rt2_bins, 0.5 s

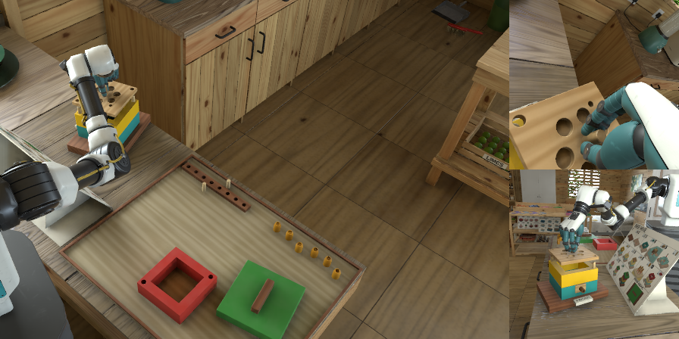R 545 -556 202, 1 -3 -100, 92 -39 2, 7, tips 14 34 124, 23 53 125, 6 58 125, -10 43 56, -22 42 51. Base. Camera -770 -88 1288, 52 -46 -72, -58 -81 10

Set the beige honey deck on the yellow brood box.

0 127 127 123 128 128 128 255 128 128 128 128 128 128 128 128 128 128 128 128 128 128 128 128 128 128
